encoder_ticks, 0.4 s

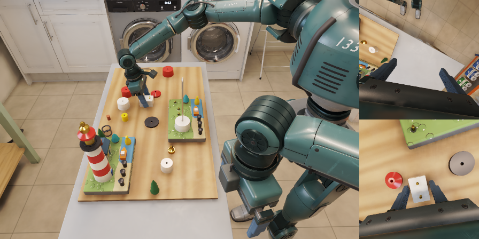R joints 78 40 -111 47 110 -77 21, 511 -392 885, -25 8 -97, 32 95 0, 52. L joints 124 53 -118 111 -71 84 -128, 420 240 1149, 0 0 -100, 0 100 0, 110. Torso joints 504. Base. Camera 582 422 1595, -18 -67 -72, -96 27 -1
2934,2502,782,2579,3298,1176,2292,52,3458,2649,711,3311,1237,2999,596,110,504,0,0,2048

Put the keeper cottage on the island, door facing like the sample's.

2935,2504,783,2582,3296,1176,2294,1,3459,2649,711,3311,1237,2999,596,110,504,0,0,2048
